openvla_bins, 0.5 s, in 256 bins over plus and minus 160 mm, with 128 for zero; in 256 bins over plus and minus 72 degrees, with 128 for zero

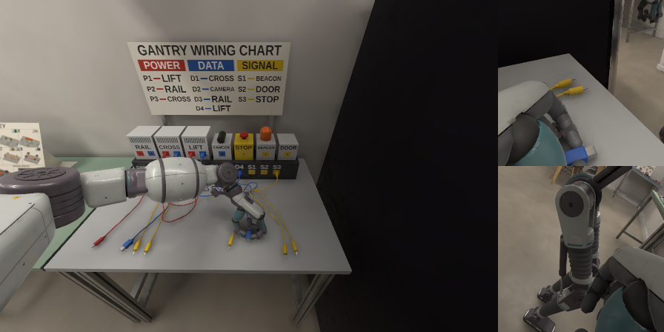R 471 610 176, 0 82 57, -100 -1 1, 12, tips 24 36 133, 26 81 136, 8 54 93. L -1 268 651, -8 98 16, -99 -11 14, 5, tips 24 -39 132, 27 -75 135, 9 -54 83. Base. Head 0 37. Camera 605, 0 -80 -60

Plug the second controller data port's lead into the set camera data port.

128 128 128 128 128 128 25 128 128 128 128 128 128 128 128 128 128 128 131 128 130 128 33 128 132 129 127 124 128 128 128 135 128 128 128 128 128
